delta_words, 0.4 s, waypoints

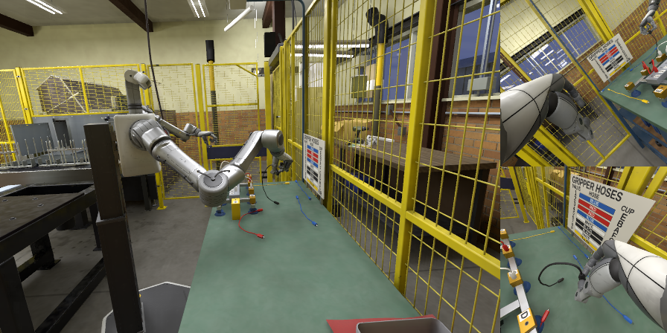R 120 312 1196, -24 93 29, 80 2 60, 2, tips 18 37 122, 19 62 124, 7 49 68, -11 46 60. L -288 256 1899, 47 88 -11, -85 48 21, 13, tips 16 -30 122, 18 -71 123, 7 -47 81, -11 -44 72. Base. Camera 1369, -1 22 98, 100 4 0

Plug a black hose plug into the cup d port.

R left 90 down 40 away 10 tipaway 10 ccw 3 tipleft 7 close 2t501513495i503487493m500499501r500499500 L right 0 tipaway 0 close 1t500500500i500500500m500500499r500501499
